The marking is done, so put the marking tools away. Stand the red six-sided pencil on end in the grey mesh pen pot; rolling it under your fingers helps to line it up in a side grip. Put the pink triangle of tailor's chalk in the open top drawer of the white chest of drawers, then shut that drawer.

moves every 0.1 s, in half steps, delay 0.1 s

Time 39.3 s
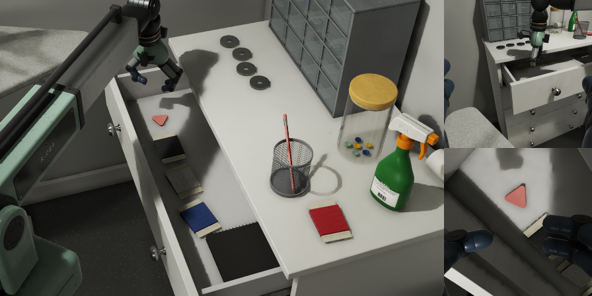C544 R467764573508600506594495467043t500469630i512529631m488529630e454703546 L365722595600507497496509401126t500575645i512426647m488426647e309715572

R444486385514530478500t500501500i500499500m500499500
R439496374515534475500t500501499i500499499m500499499
R436502369515534475500t500505500i500495500m500495500
R435506371515534475500t500509500i500492500m500490500
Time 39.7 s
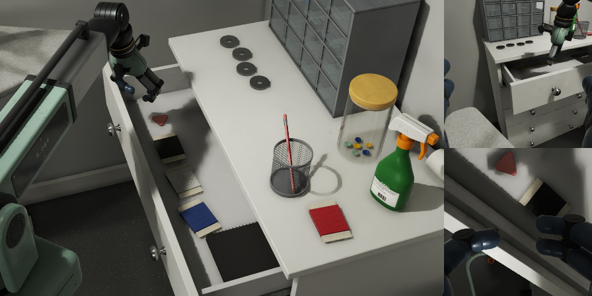C544 R458760555521597511586487451033t500474629i512524630m488524630e438701524 L365722595600507497496509401126t500575645i512426647m488426647e309715572

R440516380515534475500t500502500i500499500m500499500
R449528396515536472500t500500499i500498499m500499499
R462550423516538470500t500501500i500496500m500496500
R474570446516540470500i500495500m500496500
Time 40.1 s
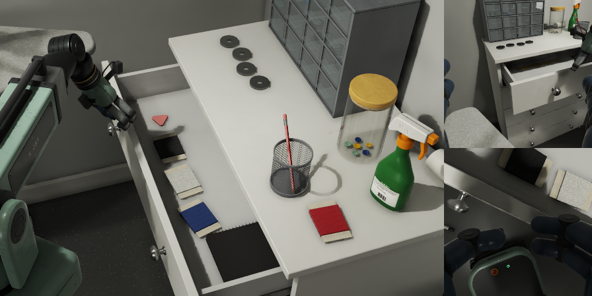C544 R448762534539591514571480433023t500480629i512520630m488520630e421705501 L365722595600507497496510401126t500575645i512426647m488426647e309715572

R486588471517540472500t500504501m500496501
R495590489516536474500t500500499i500500501m500500501
R502574499513528480500t500502499i500499500m500499500
R506550504507520488500t500502500m500498500
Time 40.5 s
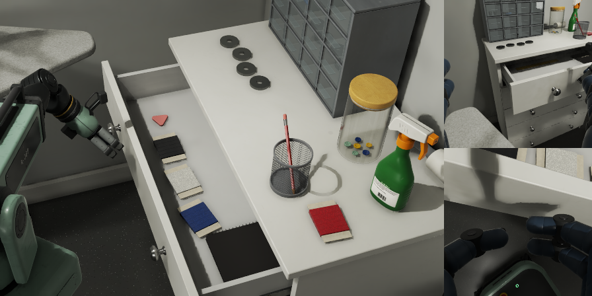C544 R446776527557581512550477416016t500483630i512515630m488516631e410720495 L365722595600507497496510401126t500575645i512426647m488426647e309715572

R516530506505512491500t500501500i500498499m500498499
R527520509504508494500t500502501i500499500m500499500
R545512514t500501499i500498499m500499499
R558506518501502497500t500499500i500501500m500500501
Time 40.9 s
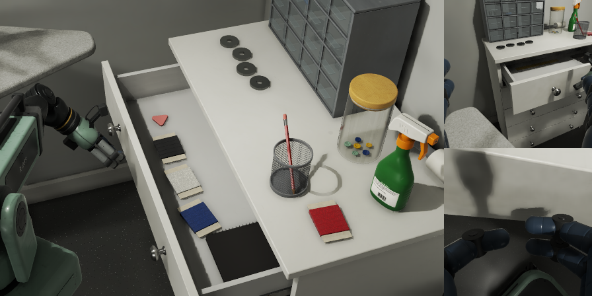C544 R449783528564577509540478411013t500484629i512514630m488514630e410729499 L365722595600507497496510401126t500575645i512426647m488426647e309715572

R577502525501500493500t500501500i500500501
R594498532502500490500t500500501i500501502
R610498538501500488500
R615498540501500488500
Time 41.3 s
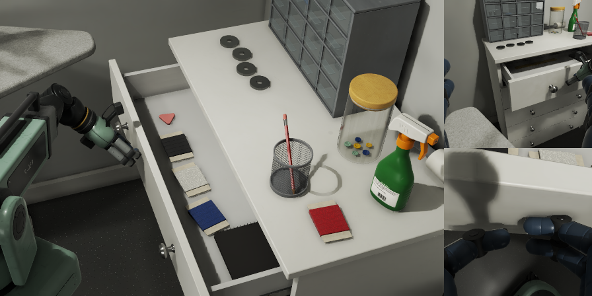C544 R461784533567574509538477410012t500485629i512513629m488514631e420731504 L365722595600507497496510401126t500575645i512426647m488426647e309715572

R615498540501500488500i500502502m500500499
R615498540503498488500i500502502
R612498539503498488500
R607500537503498488500i500502502
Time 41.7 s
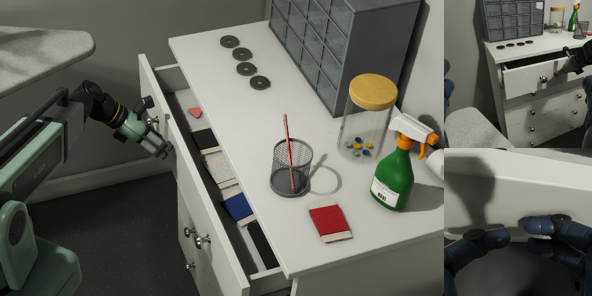C544 R478784539571570510536475410012t500484630i512513630m488514630e429734510 L365722595600507497496510401126t500575645i512426647m488426647e309715572

R594500532502500490500i500503502
R578500527501500493500
R558498518500500496500
R542498513
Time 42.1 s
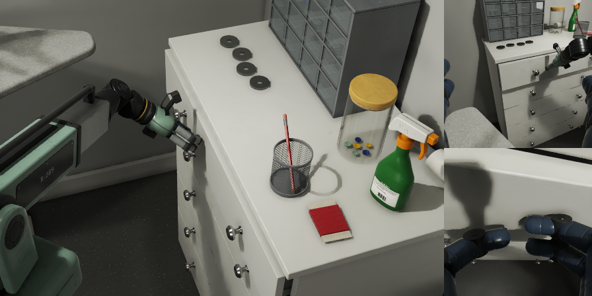C544 R495784545575565511535474410012t500484630i512514630m488514630e441736516 L365722595600507497496510401126t500575645i512426647m488426647e309715572

R529498508i500501501
R516498506i500499499
R514498506
hold
